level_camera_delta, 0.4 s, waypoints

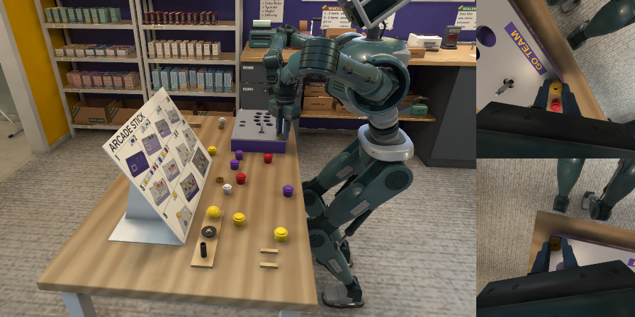R 181 496 1339, 23 97 8, 33 0 -94, 22. L 159 498 1069, 0 100 0, 63 0 -78, 23. Base. Camera 572, 0 49 87, 100 0 0

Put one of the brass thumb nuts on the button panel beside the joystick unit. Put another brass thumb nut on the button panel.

R500501500500500500511 L500501500500500500477 B500500500
